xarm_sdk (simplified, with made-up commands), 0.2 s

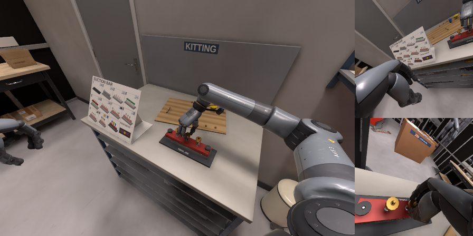R 546 -207 952, 0 -1 -100, -16 99 -1, 17, tips 16 31 122, 25 66 124, 6 64 123, -13 40 63. L 451 300 1129, 0 0 -100, -96 29 0, 32, tips 17 -22 124, 26 -71 124, 6 -71 124, -13 -40 67. Base. Head -17 38. Camera 133 -26 1412, 75 -23 -62, -29 -96 0
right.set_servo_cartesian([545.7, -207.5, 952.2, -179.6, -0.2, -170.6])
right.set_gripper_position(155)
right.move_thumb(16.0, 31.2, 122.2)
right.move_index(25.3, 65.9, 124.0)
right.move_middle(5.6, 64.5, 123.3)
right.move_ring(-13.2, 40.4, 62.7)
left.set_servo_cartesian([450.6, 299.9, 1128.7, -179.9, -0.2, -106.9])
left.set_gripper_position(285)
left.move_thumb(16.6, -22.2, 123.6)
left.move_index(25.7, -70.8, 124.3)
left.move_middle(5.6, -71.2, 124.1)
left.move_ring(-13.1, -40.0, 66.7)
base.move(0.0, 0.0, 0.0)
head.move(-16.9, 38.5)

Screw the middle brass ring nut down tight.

right.set_servo_cartesian([544.7, -205.6, 952.6, -179.8, -0.2, -197.5])
right.set_gripper_position(24)
right.move_thumb(20.4, 58.2, 111.7)
right.move_index(24.3, 49.8, 119.0)
right.move_middle(5.6, 51.5, 118.1)
right.move_ring(-13.2, 40.4, 60.0)
left.set_servo_cartesian([450.3, 300.4, 1128.7, -179.8, -0.2, -106.9])
left.set_gripper_position(284)
left.move_thumb(16.8, -22.0, 123.6)
left.move_index(26.0, -70.7, 124.3)
left.move_middle(5.6, -71.0, 124.1)
left.move_ring(-13.2, -40.1, 65.9)
